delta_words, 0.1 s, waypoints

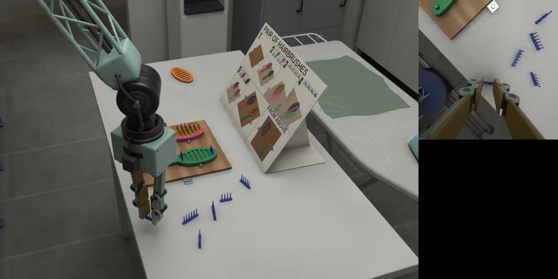R -132 842 829, 0 100 0, 86 0 -51, 25. Base. Camera 1779, 1 60 80, 100 -1 0

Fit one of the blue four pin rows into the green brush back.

R right 15 up 34 away 48 cw 7 tipleft 1 close 25 B500499500
